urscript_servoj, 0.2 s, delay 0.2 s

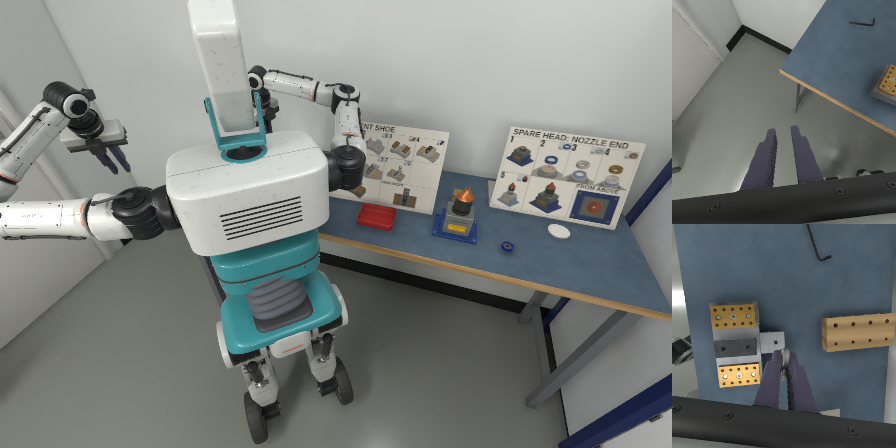R joints 101 26 -87 82 91 -96 18, 545 -131 187, 13 -3 -99, 61 -79 10, 10. L joints 102 79 -62 129 98 -104 49, 384 331 285, 42 0 -91, -2 -100 -1, 22. Torso joints 377. Base. Camera -596 51 779, 69 -28 -67, -38 -93 0
servoj([1.7547, 0.4551, -1.5193, 1.4280, 1.5913, -1.6771, 0.3068]) # right
rq_move(236) # right
servoj([1.7857, 1.3757, -1.0789, 2.2455, 1.7136, -1.8094, 0.8583]) # left
rq_move(212) # left
set_torso([0.377])
set_base([0.000, 0.000, 0.0000])

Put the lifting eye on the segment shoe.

servoj([1.5874, 0.4429, -1.5532, 1.3688, 1.5501, -1.5866, 0.1027]) # right
rq_move(255) # right
servoj([1.7843, 1.3782, -1.0790, 2.2476, 1.7136, -1.8072, 0.8581]) # left
set_base([0.000, 0.000, 0.0001])
